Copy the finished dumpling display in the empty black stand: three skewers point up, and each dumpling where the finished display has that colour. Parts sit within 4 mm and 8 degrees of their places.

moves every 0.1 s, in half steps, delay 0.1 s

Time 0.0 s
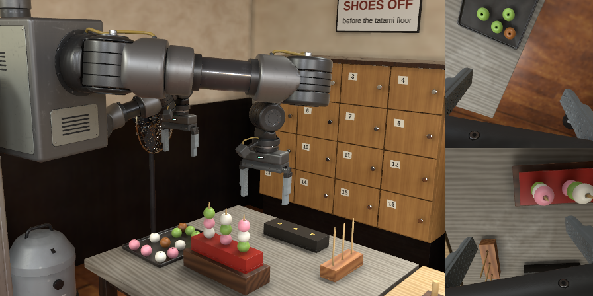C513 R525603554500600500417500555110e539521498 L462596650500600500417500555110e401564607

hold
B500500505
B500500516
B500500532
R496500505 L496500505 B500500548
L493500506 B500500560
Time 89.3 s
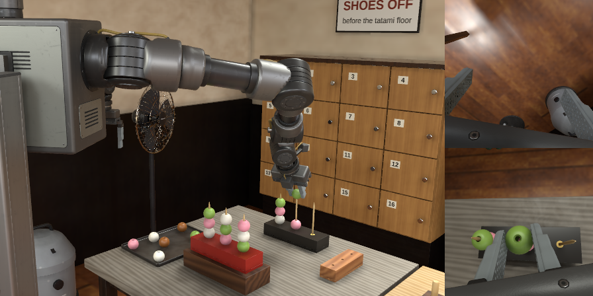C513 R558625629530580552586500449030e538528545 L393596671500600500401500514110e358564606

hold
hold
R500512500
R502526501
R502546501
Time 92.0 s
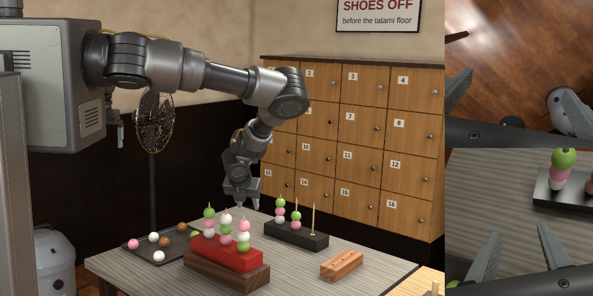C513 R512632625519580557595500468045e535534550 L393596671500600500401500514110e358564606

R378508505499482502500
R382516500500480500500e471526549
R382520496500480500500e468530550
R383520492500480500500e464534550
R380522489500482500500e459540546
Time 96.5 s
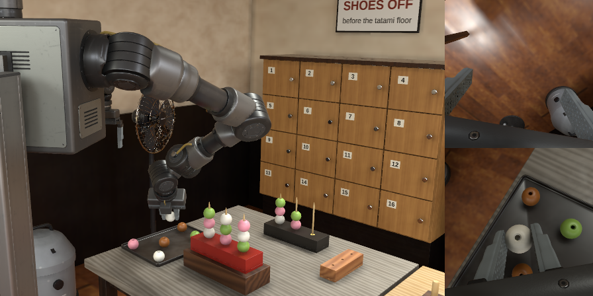C513 R460641623503580560600500495030e517551571 L393596671500600500401500514110e358564606

R617472513500520500500e548458454
R617476508500520500500e543460454
R616478504500518500500
R620474499500518500500
R624472494500520500500
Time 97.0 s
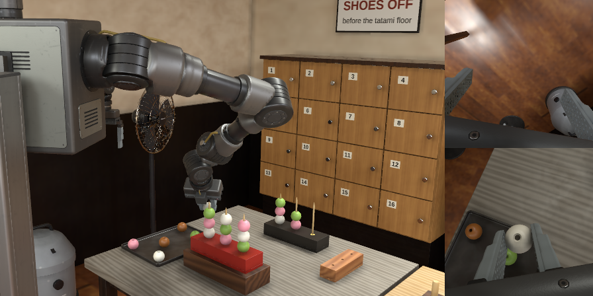C513 R493634626514580558597500477030e531538556 L393596671500600500401500514110e358564606

R625468492501520498500
R620466488501520498500
R620468484500520500500e526462450
R619470481500518500500
R619474481498518499500
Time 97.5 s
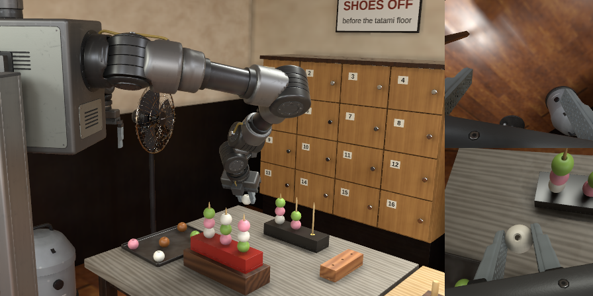C513 R521627624523580556592500462030e537531545 L393596671500600500401500514110e358564606

R616478482498518499500
R609484490500516500500
R597488498501512498500
R566494506
R540496509
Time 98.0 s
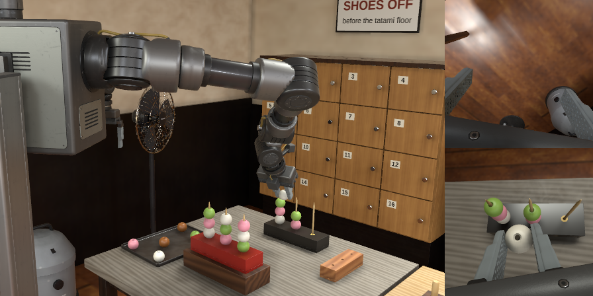C513 R549622621530580552586500449030e540526537 L394596671500600500401500514110e358564606

R519498507
hold
hold
hold
R502498507
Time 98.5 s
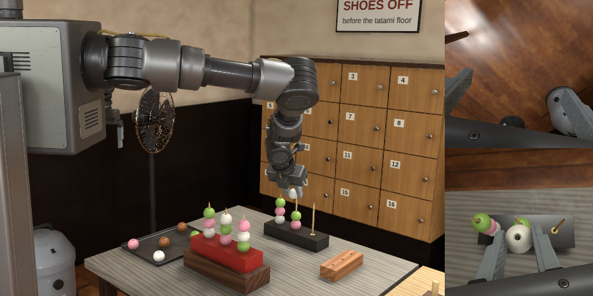C513 R554622622531580552586500449030e540526537 L393596671500600500401500514110e358564606

R506498517
R513498533
R519500539
R516508532e490504532
R509514516e493504525
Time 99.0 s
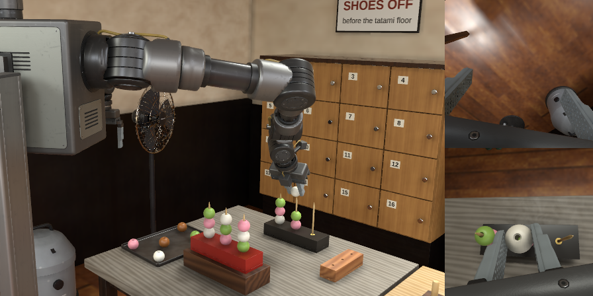C513 R557622629531580552586500449030e539527542 L393596671500600500401500514110e358564606

R503516503
R501514496
hold
R499504497
hold
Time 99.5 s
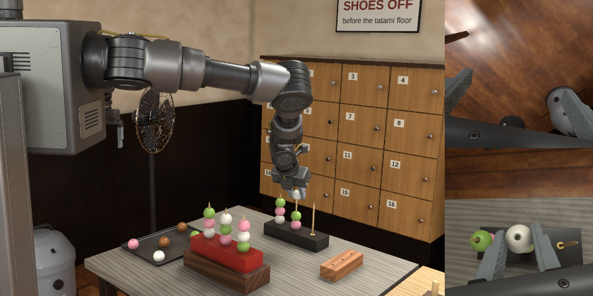C513 R558625629531580552586500449030e538529545 L393596671500600500401500514110e358564606

hold
hold
R498510499
R498526499
R498542499
R500548500
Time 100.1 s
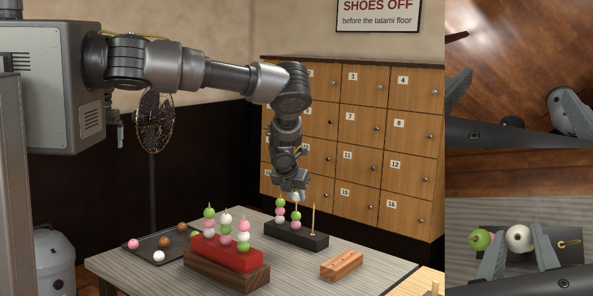C513 R558628629531580552586500449030e536531547 L393596671500600500401500514110e358564606

R501538498
R499522497500500500515
hold
hold
hold
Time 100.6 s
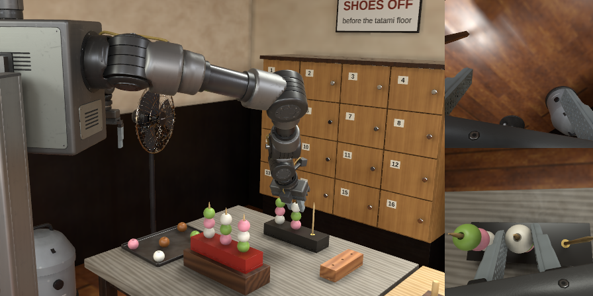C513 R558635629531580551586500449043e535535549 L393596671500600500401500514110e358564606

R500500500
hold
hold
hold
R494492489
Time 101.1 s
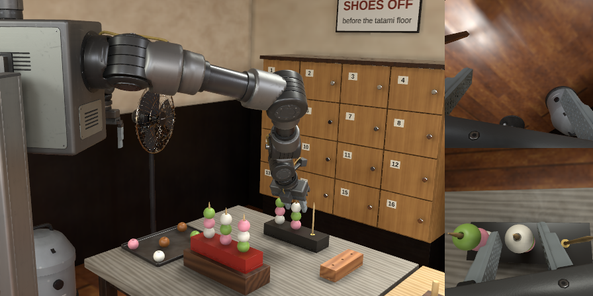C513 R558636629531580551586500449045e535535549 L393596671500600500401500514110e358564606

R485482477
R466468459
R444462451
R415476465
R389500494501502503500
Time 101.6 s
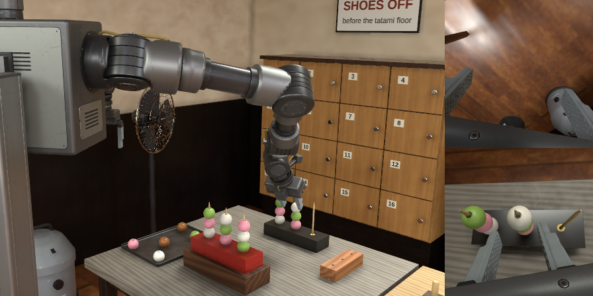C513 R550629621531580551586500449045e539530539 L394596671500600500401500514110e358564606

R381520519e481520549
R381526532500502500500e472526567
R387526532e468530573
R385526527500502500500
R381522519
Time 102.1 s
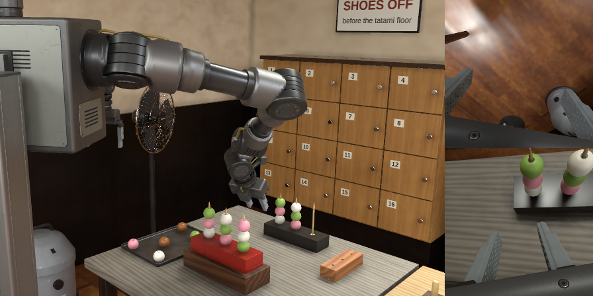C513 R524634625532580551585500447045e534535551 L393596672500600500401500514110e358564606

R374522512500502500500
R375526497
R377530485498502499500
R390530479
R403528480500502500500e443554538
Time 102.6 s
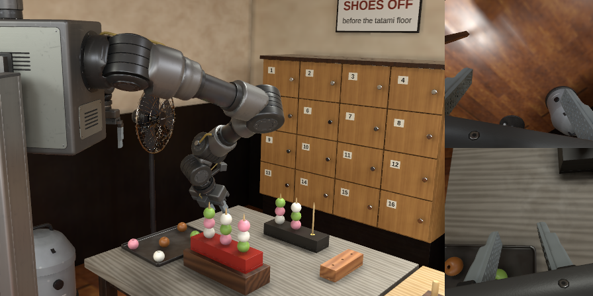C513 R493640626533580551584500446045e522547567 L393596671500600500401500514110e358564606

R429526484e453542527
R457520490
R480512497
hold
hold
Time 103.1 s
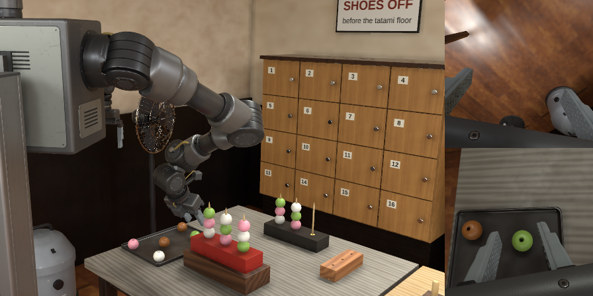C513 R477646623533580551584500445045e512557573 L393596671500600500401500514110e358564606

hold
hold
R499510502
R501522503
R503536503
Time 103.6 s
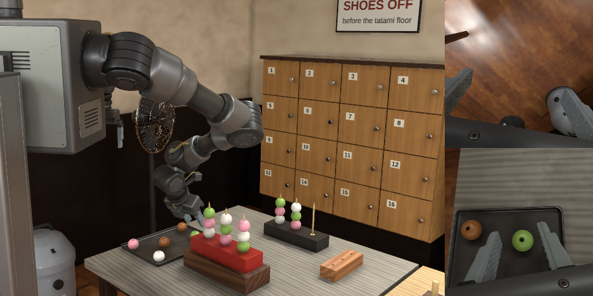C513 R477647623533580550584500445045e512557573 L393596671500600500401500514110e358564606

R503544503
R501544503
R499536502
R498524499
R498516499
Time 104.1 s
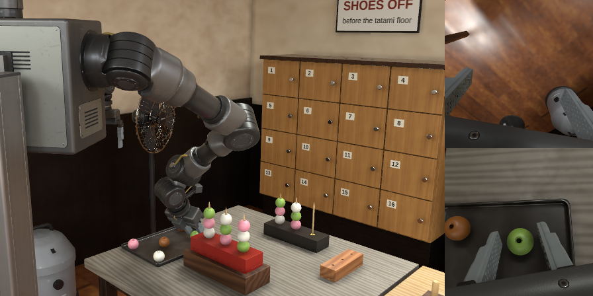C513 R478657624533580550584500445045e508559575 L393596671500600500401500514110e358564606

hold
hold
hold
R500500500500500500479
hold
hold
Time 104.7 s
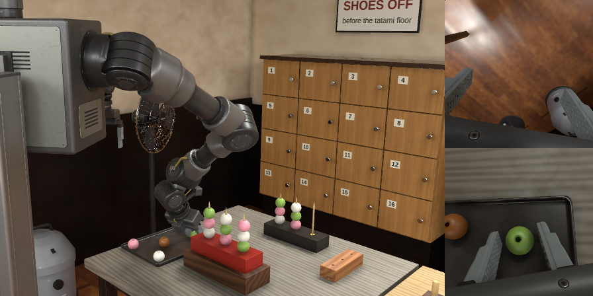C513 R477658624533580550584500445040e507560575 L393596671500600500401500514110e358564606

hold
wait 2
R500492500
R500480500500500500490
R502458501
R506434502
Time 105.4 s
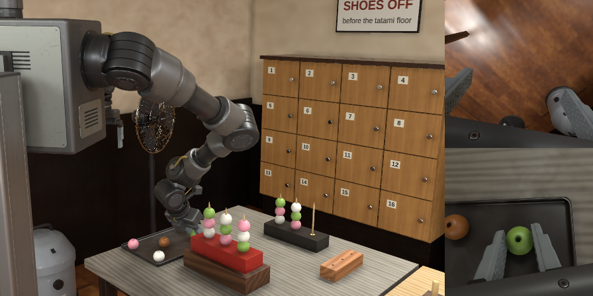C513 R477657624533580550584500445031e508559575 L393596671500600500401500514110e358564606

R522422504
R551422507500500500500
R578430508e558436471
R597436509
R606446504500498500500
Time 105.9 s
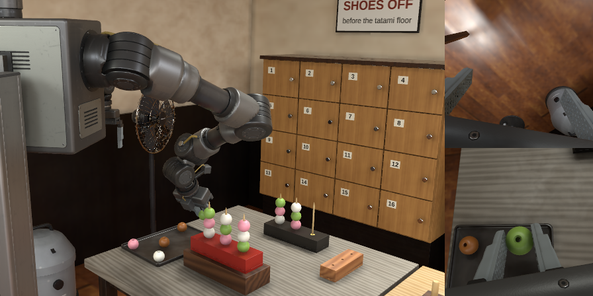C513 R486639625533580551584500446031e519550569 L393596671500600500401500514110e358564606

R611456495
R611464485500498500500
R614468477500498500500
R611474472
R613480468
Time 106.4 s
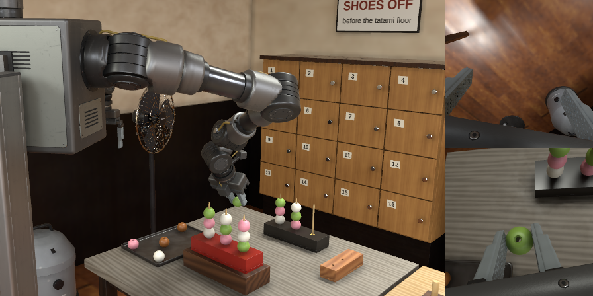C513 R514628624532580551585500447031e533535552 L393596671500600500401500514110e358564606

R612480466500498500500
R614476466
R614474466502498501500
R610476465
R602482468501498498500
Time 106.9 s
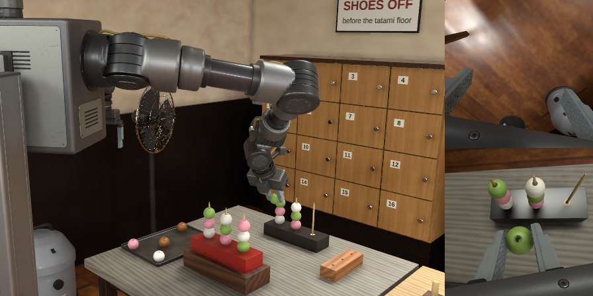C513 R542623616531580551585500448031e541527533 L393596671500600500401500514110e358564606

R597488477
R578496487
R555500497e501494503
R529500503
R511498504
